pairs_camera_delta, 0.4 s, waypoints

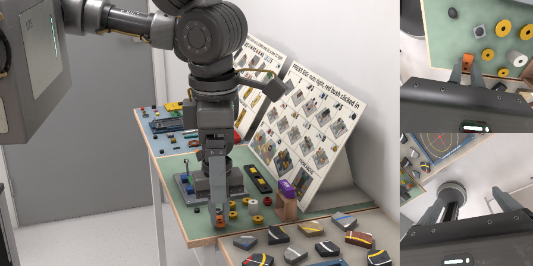R 26 59 776, 5 92 39, -2 39 -92, 110. L 47 202 1257, 6 92 38, 98 -12 14, 19. Base. Camera 699, -5 -92 -39

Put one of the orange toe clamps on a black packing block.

R: position x=+0 y=-1 z=+0 rotation rx=+0.0 ry=+0.0 rz=-0.1 | L: position x=-6 y=-79 z=+83 rotation rx=+0.1 ry=-2.5 rz=-1.0 grip=-19 | base forward=+0 left=+0 turn_left=+0.0
